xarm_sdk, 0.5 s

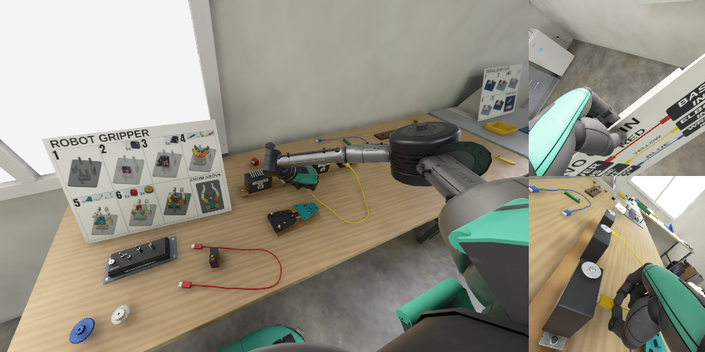R 490 -368 25, 3 -24 -97, -14 -96 23, 0, tips 16 38 107, 19 51 108, 7 45 63, -10 43 57, -22 42 51. L 105 623 380, -7 -14 -99, -45 -88 15, 0, tips 14 -38 125, 19 -51 125, 4 -51 124, -13 -50 121, -27 -54 109. Base. Camera 111 -32 534, 66 -29 -69, -38 -93 3
right.set_servo_cartesian([489.9, -367.8, 25.1, 166.4, -3.7, -7.3])
right.set_gripper_position(0)
right.move_thumb(16.3, 38.2, 106.9)
right.move_index(19.1, 51.1, 108.1)
right.move_middle(6.7, 44.8, 63.1)
right.move_ring(-9.9, 43.0, 56.5)
right.move_little(-21.8, 41.6, 51.2)
left.set_servo_cartesian([104.6, 623.2, 380.3, 171.3, 0.0, -27.1])
left.set_gripper_position(0)
left.move_thumb(14.5, -38.3, 124.5)
left.move_index(19.1, -51.4, 125.3)
left.move_middle(3.9, -51.3, 124.0)
left.move_ring(-12.6, -49.9, 121.5)
left.move_little(-27.2, -53.8, 108.8)
base.move(0.0, 0.0, 0.0)

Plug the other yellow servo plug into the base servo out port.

right.set_servo_cartesian([498.4, -364.8, 29.0, 168.2, -3.9, -6.9])
right.move_thumb(18.1, 44.1, 103.5)
right.move_index(20.4, 45.6, 104.6)
right.move_middle(6.7, 44.9, 63.3)
right.move_ring(-9.6, 42.8, 56.1)
right.move_little(-21.3, 41.5, 51.3)
left.set_servo_cartesian([104.3, 622.9, 381.3, 171.3, 0.0, -27.1])
left.move_thumb(17.2, -56.4, 118.0)
left.move_index(19.5, -37.6, 119.3)
left.move_middle(4.2, -48.4, 122.4)
left.move_ring(-12.2, -48.1, 120.7)
left.move_little(-27.2, -53.7, 108.8)
base.move(0.2, 0.0, 0.0)
